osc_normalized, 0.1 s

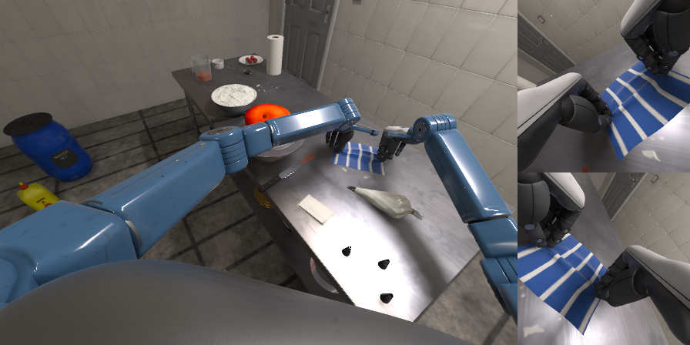R 903 -360 22, 0 -1 -100, 100 10 0, 0, tips 21 55 178, 29 72 178, 6 70 178, -18 70 173, -39 73 155. L 914 -178 22, 1 0 -100, -97 26 -1, 0, tips 21 -56 177, 30 -74 179, 6 -71 178, -18 -70 173, -39 -73 155. Camera 135 16 654, 65 16 -75, 23 -97 0

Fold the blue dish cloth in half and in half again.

[0.002, 0.000, 0.022, 0.000, 0.000, 0.000, 1.00, 0.000, 0.000, 0.000, 0.000, 0.000, 0.000, 0.000, 0.000, 0.000, 0.000, 0.000, 0.000, 0.000, 0.000, 0.000, 0.002, 0.000, 0.023, 0.000, 0.000, 0.000, 1.00, 0.000, 0.000, 0.000, 0.000, 0.000, 0.000, 0.000, 0.000, 0.000, 0.000, 0.000, 0.000, 0.000, 0.000, 0.000]
